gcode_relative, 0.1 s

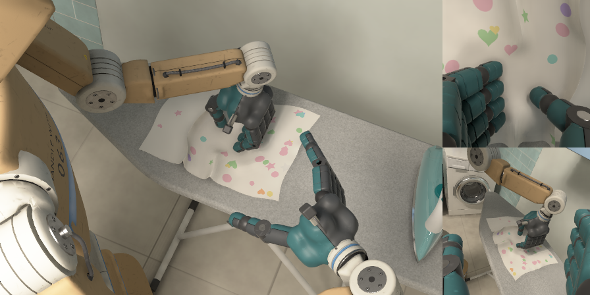R 460 -153 1205, -14 93 -34, 90 26 34, 156, tips 0 -96 181, 43 93 184, 14 93 184, -14 93 184, -43 93 184. L 528 166 909, -8 9 -99, -69 71 12, 38, tips 0 34 181, 43 -29 183, 14 -29 183, -14 -29 183, -43 -29 183. Camera 113 -587 2240, 23 46 -86, 92 -38 5

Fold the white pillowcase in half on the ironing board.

T1 G91 G1 X0.0 Y-0.1 Z0.0
T2 G91 G1 X4.4 Y-5.0 Z0.6 A0.0 B0.0 C0.0 S48.5
T2 M100 (thumb) 0.0 1.3 0.0
T2 M100 (index) 0.0 -1.6 -0.1
T2 M100 (middle) 0.0 -2.7 -0.1
T2 M100 (ring) 0.0 -2.6 -0.1
T2 M100 (little) 0.0 -1.6 -0.1
